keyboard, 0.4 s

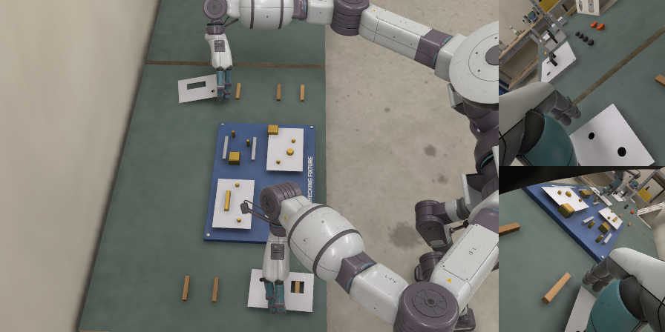R -145 1461 1462, -10 99 -3, 12 -1 -99, 119, tips 21 -14 152, 30 130 154, 5 130 155. L 25 1447 694, 11 99 -2, 11 1 99, 119, tips 22 14 152, 30 -130 153, 6 -130 155. Base. Camera 2342, -3 80 60, 100 4 0

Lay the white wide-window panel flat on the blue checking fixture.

R> d1 f10
